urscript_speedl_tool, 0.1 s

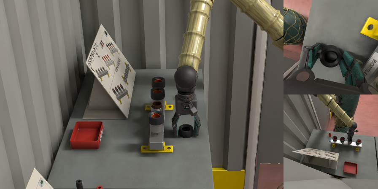R 127 1047 1542, 0 100 0, -100 0 -1, 68. Camera 1918, -2 50 87, 100 4 0

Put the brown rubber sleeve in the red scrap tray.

speedl(in_tool([-0.001, -0.008, -0.115, 0.00, 0.00, 0.00]), a=5)
rq_move(126)
